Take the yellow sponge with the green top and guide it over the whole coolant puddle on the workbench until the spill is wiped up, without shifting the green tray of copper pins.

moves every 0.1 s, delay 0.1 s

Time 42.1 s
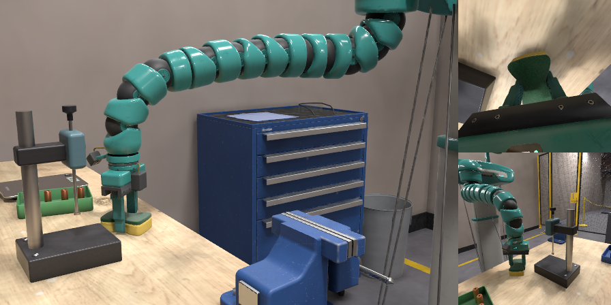C512 R443593503499600500528500596045e488506529

R502500499500500500540
R502500500500500500540
R502500500500500500540
R502499500500500500539
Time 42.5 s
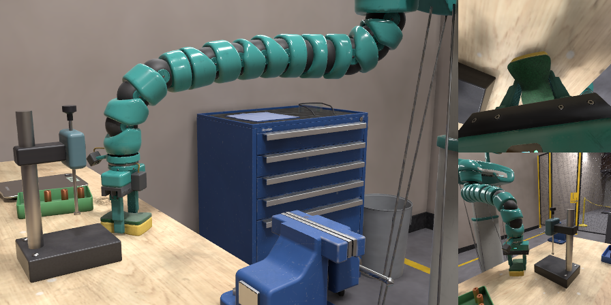C512 R443593503500600500528500596062e488507529

hold
hold
hold
hold
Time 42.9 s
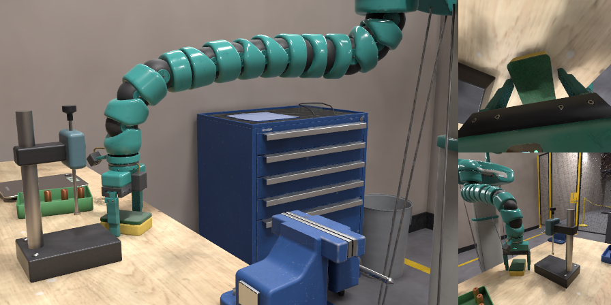C512 R444593503500600500528500596091e488507529

R501495500
R501490500
R502484500
R502479500500500501503
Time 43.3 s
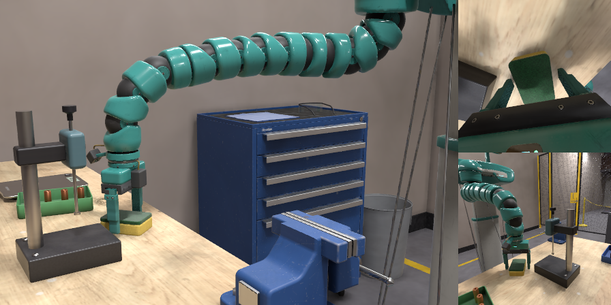C512 R444591503500600500528500596091e488505529

R501474500
R502473500500499500508
R503473500
R503473500500500500506
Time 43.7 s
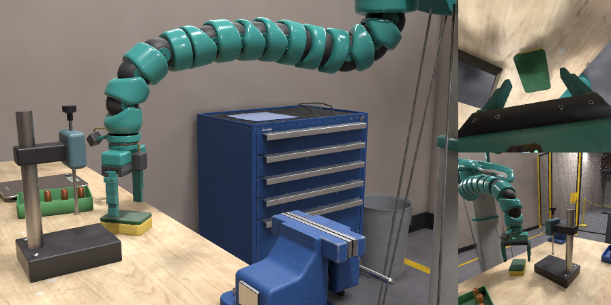C512 R444581503499600500527500596099e488495530

R505474500
R505473500500500499504
R506472501
R507473502
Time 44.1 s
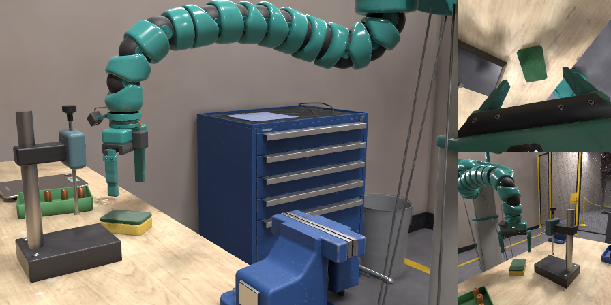C512 R445570503499600500528500596109e490484530

R509473504
R511475505
R512478505
R512481504
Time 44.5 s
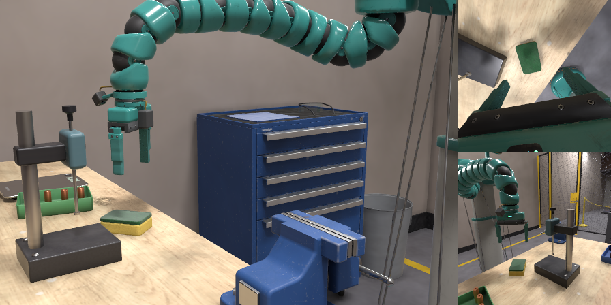C512 R448560506499600500527500596109e493477534

R511485503
R509490503
hold
R502498501
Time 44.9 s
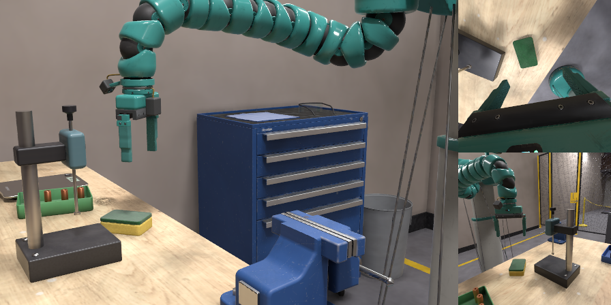C512 R452554507499600500527500596109e496477539

hold
Re496537507
R502499500
hold
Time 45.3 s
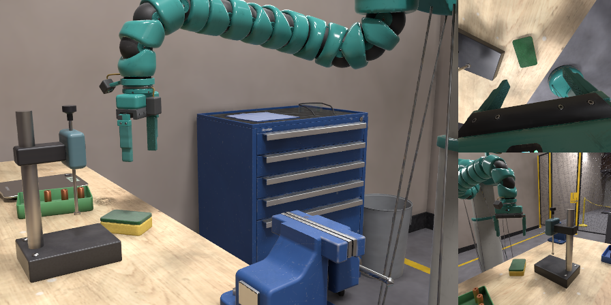C512 R452554506500600501526500596109e495480540

hold
hold
hold
hold
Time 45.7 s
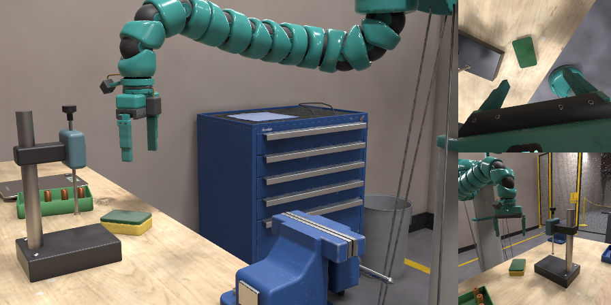C512 R452554507500600500528500596109e495487542

hold
hold
hold
hold
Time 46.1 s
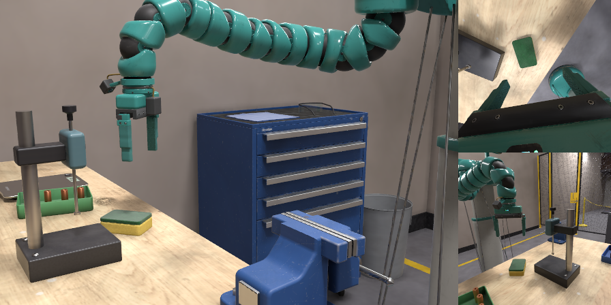C512 R452554507500600500528500596109e495487542

hold
hold
hold
hold
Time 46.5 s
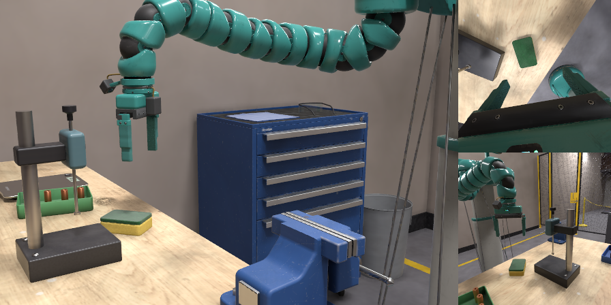C512 R452554507500600500528500596109e495487542

hold
hold
hold
hold
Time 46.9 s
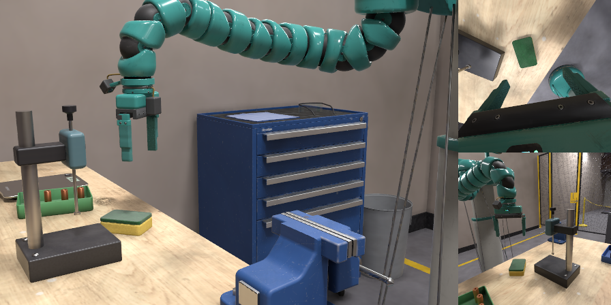C512 R452554507500600500528500596109e495487542

done
